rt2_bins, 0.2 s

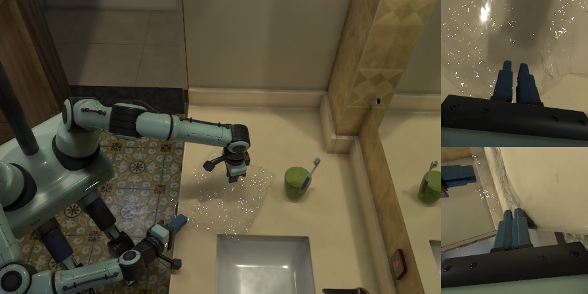R 353 221 799, -20 94 -27, 6 -26 -96, 4. L 370 424 859, -12 7 -99, -88 46 14, 12. Camera 918 -158 1961, -46 45 -77, 69 73 1

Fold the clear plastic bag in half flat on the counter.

0 128 128 128 128 128 128 235 128 128 109 128 128 128 221
